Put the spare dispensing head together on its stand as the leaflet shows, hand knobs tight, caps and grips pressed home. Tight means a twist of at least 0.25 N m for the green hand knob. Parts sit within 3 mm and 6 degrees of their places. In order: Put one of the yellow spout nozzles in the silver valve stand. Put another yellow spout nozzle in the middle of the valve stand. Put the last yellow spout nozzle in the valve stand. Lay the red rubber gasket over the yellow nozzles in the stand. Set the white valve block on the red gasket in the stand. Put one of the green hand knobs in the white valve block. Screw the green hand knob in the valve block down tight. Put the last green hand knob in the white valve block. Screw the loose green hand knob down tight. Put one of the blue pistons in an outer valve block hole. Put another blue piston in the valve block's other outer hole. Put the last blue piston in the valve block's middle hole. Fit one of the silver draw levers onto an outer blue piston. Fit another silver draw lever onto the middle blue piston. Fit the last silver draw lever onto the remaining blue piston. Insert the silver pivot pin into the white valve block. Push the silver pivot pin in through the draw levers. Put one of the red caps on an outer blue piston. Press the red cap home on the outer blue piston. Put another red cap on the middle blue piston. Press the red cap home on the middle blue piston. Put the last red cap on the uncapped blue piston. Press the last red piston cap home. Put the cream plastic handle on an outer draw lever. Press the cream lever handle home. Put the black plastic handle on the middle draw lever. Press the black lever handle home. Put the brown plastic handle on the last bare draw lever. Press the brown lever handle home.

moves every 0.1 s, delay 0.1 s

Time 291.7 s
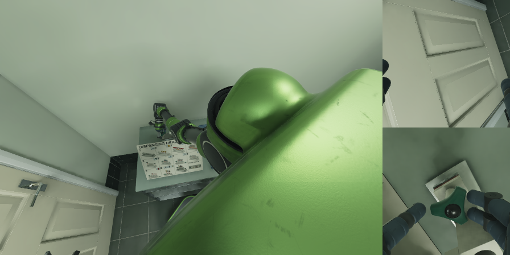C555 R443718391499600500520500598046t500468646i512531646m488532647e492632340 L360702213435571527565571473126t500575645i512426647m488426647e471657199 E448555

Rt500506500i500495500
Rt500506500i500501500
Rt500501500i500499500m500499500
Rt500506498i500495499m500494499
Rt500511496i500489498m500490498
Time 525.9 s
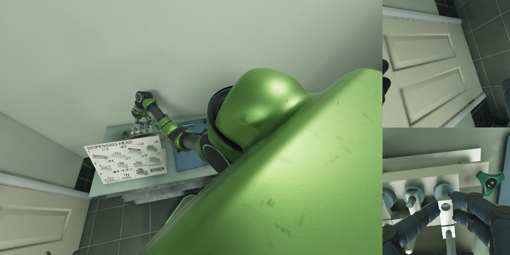C555 R417688385506600497597495525010t500485645i512513646m488513646e486639326 L357704207435571527565571473126t500575645i512426647m488426647e468659193 E448555

hold
hold
hold
R501499500
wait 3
R501499499
hold
R501499498
R501499498
hold
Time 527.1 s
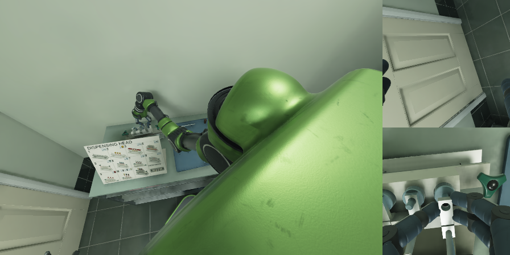C555 R417688386506600497597495525010t500485645i512513646m488513646e486639326 L357704207435571527565571473126t500575645i512426647m488426647e468659193 E448555

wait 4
R501500499
hold
R501502499
R501503499
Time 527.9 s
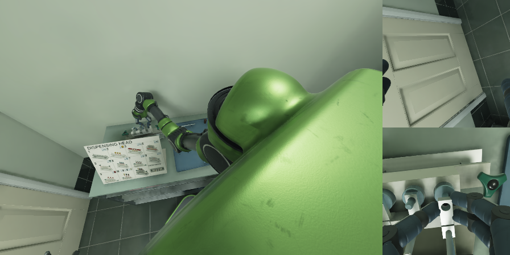C555 R417689385506600497597495525010t500485645i512513646m488513646e486639326 L357704207435571527565571473126t500575645i512426647m488426647e468658193 E448555

R501503499
R501502499
hold
hold
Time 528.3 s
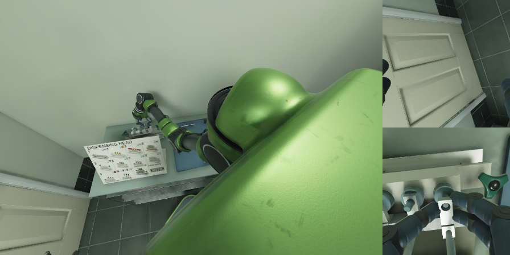C555 R417690385506600497597495525010t500485645i512513646m488513646e487639325 L357704207435571527565571473126t500575645i512426647m488426647e468659193 E448555

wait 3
R500499499t500512495i500489495
R500500499
R500501499
R500503499
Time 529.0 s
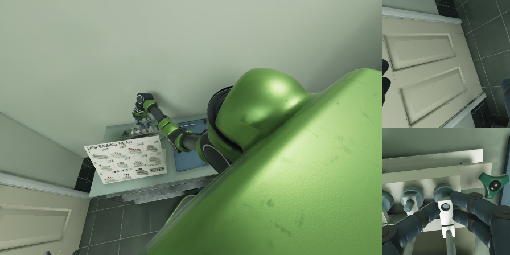C555 R417690385506600497597495525010t500485645i512513646m488513646e486639325 L357704207435571527565571473126t500575645i512426647m488426647e468658193 E448555

R501504499
R501504499
R501503500
R501502500
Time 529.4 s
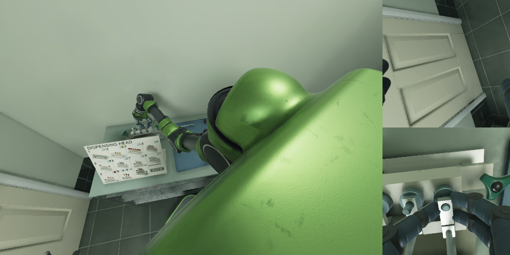C555 R417692385506600497597495525010t500485645i512513646m488513646e486639325 L357704207435571527565571473126t500575645i512426647m488426647e468659193 E448555

hold
hold
hold
Rt500506498i500495498m500494498
Rt500501500i500499500m500499500
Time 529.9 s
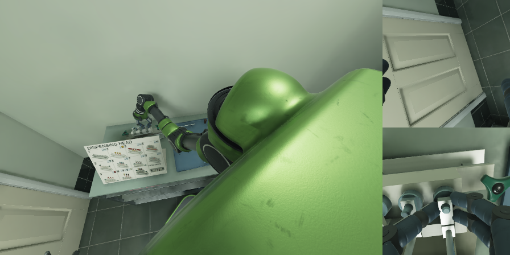C555 R417692385506600497597495525011t500485645i512513646m488513646e487639325 L357704207435571527565571473126t500575645i512426647m488426647e468659193 E448555

Rt500499500i500501500m500502500
Rt500498500i500503500m500503500
hold
hold
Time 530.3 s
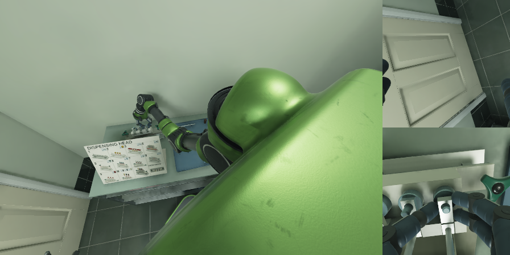C555 R417692385506600497597495525016t500483645i512515646m488516646e486639325 L357704207435571527565571473126t500575645i512426647m488426647e468658193 E448555

Rt500499500i500502500m500502500
hold
Rt500499500i500502500
Rt500499500m500501500
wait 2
R501497499502500501500
R501494499503500502500t500499500
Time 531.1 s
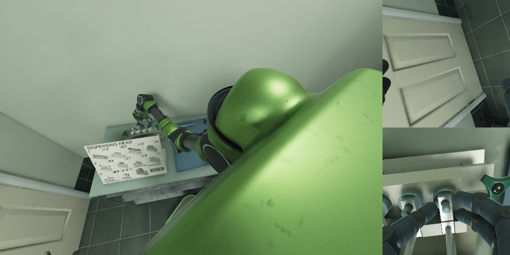C555 R417692385506600497597495525020t500481645i512518646m488518646e487639325 L357704207435571527565571473126t500575645i512426647m488426647e468659193 E448555

R501486498506500504500
R501477497508500507500
R502464496512500510500
R505454496514500512500
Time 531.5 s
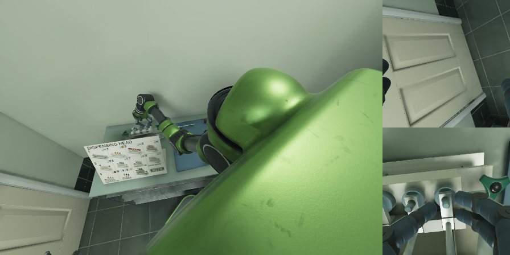C555 R417688385501600504597498525021t500480645i512518646m488518646e490643321 L357704207435571527565571473126t500575645i512426647m488426647e469659193 E448555

R511452498516499511500
R517458501516497508500
R522472505516493502500
R524486508515489497500
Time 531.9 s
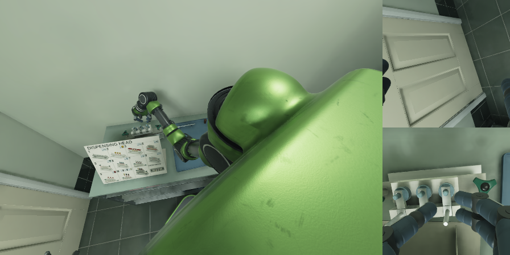C555 R420673386489597521596505527021t500480645i512518646m488518646e496648315 L357704207435571527565571473126t500575645i512426647m488426647e468659193 E448555

R526498510514486492500
R528506510513485490500
R530510511512485488500
R531512511511485488500
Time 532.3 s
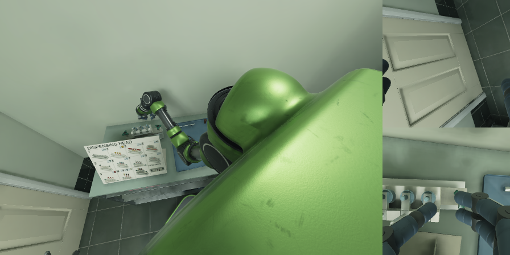C555 R428672389492593535591492541021t500480645i512518646m488518646e499650313 L357704207435571527565571473126t500575645i512426647m488426647e468659193 E448555

R532512510510484488500
R531512509509483488500
R531511509509483488500
R531511510508483487500
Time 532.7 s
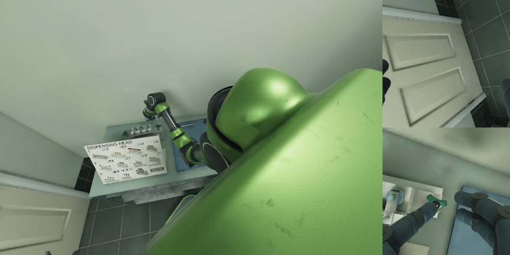C555 R438676393497589545580475555021t500480645i512518646m488518646e502651312 L357704207435571527565571473126t500575645i512426647m488426647e468659193 E448555

R531511510508483488500
R531511510507482488500
R530512509506482488500
R529513509506481488500
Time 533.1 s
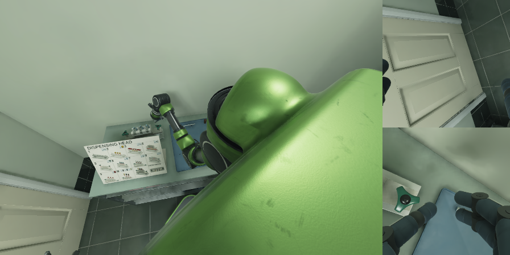C555 R448680397499585552563460567021t500480645i512518646m488518646e505653311 L357704207435571527565571473126t500575645i512426647m488426647e468659193 E448555

R529515509505481489500
R528516509504481489500
R527519508502481489500
R526521508501480489500
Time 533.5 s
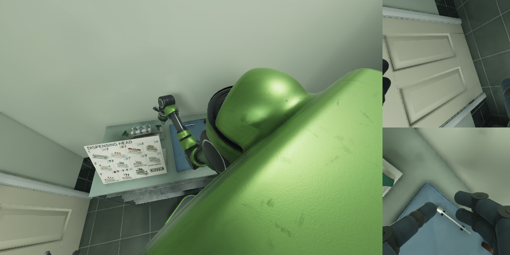C555 R457685400497582557542449575021t500480645i512518646m488518646e508653310 L357704207435571527565571473126t500575645i512426647m488426647e468659193 E448555

R525524507500480490500
R524527507499480490500
R523530507497480490500
R523532508496480491500
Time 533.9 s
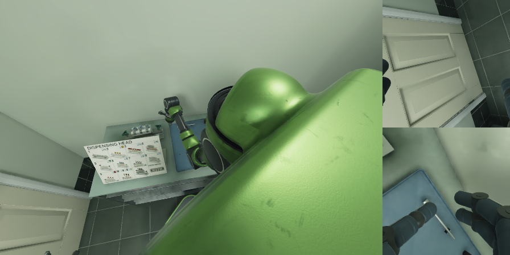C555 R465692405494583556518446582021t500480645i512518646m488518646e509652312 L356703209435571527565571472126t500575645i512426647m488426647e467657195 E448555

R524535509494480492500
R526537510493481492500
R528538511490482493500
R528538510488484493500
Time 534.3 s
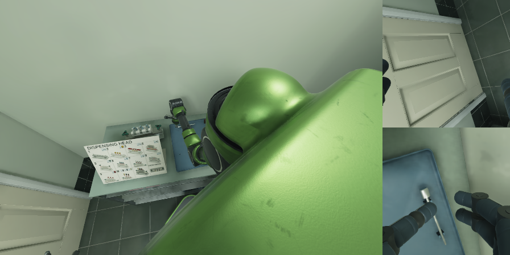C555 R473704408491587548494451587021t500480645i512518646m488518646e510650317 L356703210435571527565571472126t500575645i512426647m488426647e467657195 E448555

R528536511485488494500
R525534510483492494500
R520526508483497494500
R514517504485499495500
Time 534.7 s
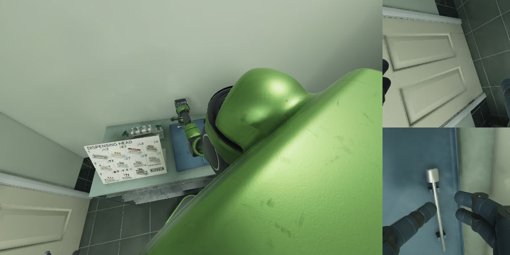C555 R482717411491595531479467592021t500480645i512518646m488518646e509644330 L356703209435571527565571472126t500575645i512426647m488426647e467657195 E448555

R507508501489501496500
R504503499493501498500
hold
R501499498498500499500
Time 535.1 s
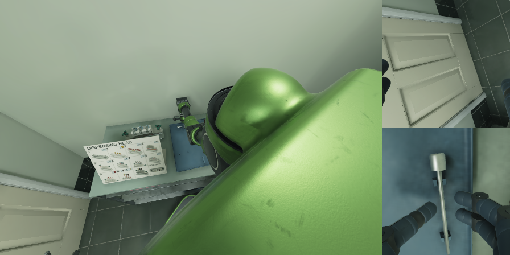C555 R484720411495598520478480596021t500480645i512518646m488518646e507638337 L356703209435571527565571472126t500575645i512426647m488426647e467657195 E448555

hold
hold
hold
hold
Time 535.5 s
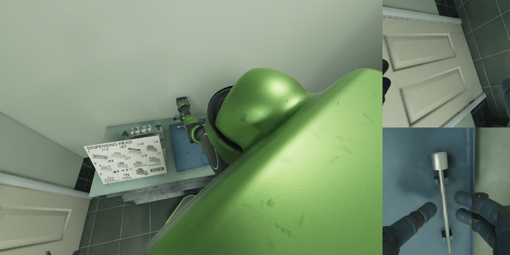C555 R484720411496598518478481596021t500480645i512518646m488518646e507638338 L356703209435571527565571472126t500575645i512426647m488426647e467657195 E448555

R500500499
Rt500499500i500501500
R500502499t500503499i500498499m500497499
R500502499499500500500t500502500i500498500m500498500
R500505499t500503499m500497499
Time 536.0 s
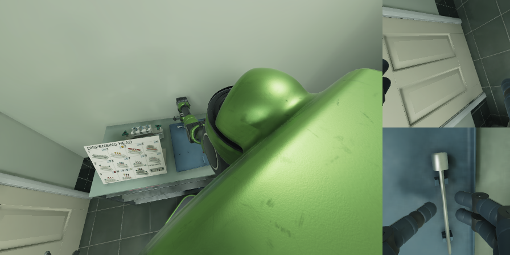C555 R484721411496598518478481596019t500481645i512518646m488517646e507637339 L356703209435571527565571472126t500575645i512426647m488426647e467657195 E448555

R500506500498500500500t500501501i500499501m500499501
R500507500t500502500i500499500m500499500
R500506500t500506498i500495499m500495499
R500504499499501500500t500502500i500498500m500498500
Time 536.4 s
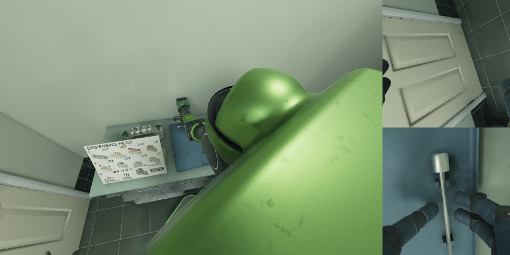C555 R484723411496599516478483596015t500483645i512516646m488515646e506635342 L356703209435571527565571472126t500575645i512426647m488426647e467657195 E448555

Rt500505498i500495498m500495498
Rt500497502i500502501m500503501
R501499498500500500500m500503501
hold
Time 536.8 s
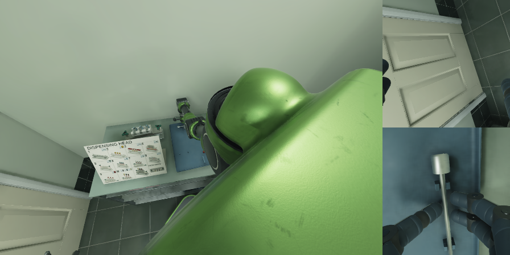C555 R484724411496599515479484596010t500486644i512513646m488513646e506634343 L356703209435571527565571472126t500575645i512426647m488426647e467657195 E448555

R501499499
hold
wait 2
Rt500503499i500498499m500498499
R500499499t500507497i500495498m500495498
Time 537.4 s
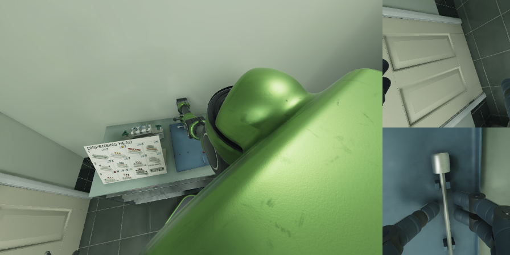C555 R484724411496599515479484596014t500484646i512515647m488515647e506634343 L356703209435571527565571472126t500575645i512426647m488426647e467657195 E448555

R500500499t500503499i500498499m500498499
Rt500506498i500496499m500496499
R500500499t500509497i500493498m500493498
Rt500509496i500492498m500492498
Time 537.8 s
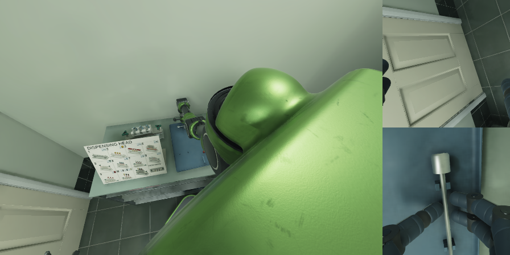C555 R484724411496599515479484596003t500490644i512510645m488510645e505633343 L356703209435571527565571472126t500575645i512426647m488426647e467657195 E448555

Rt500495502i500503502m500503502
Ri500505502m500505502
Rt500493503i500505502m500505502
Rt500497502i500502501m500502501
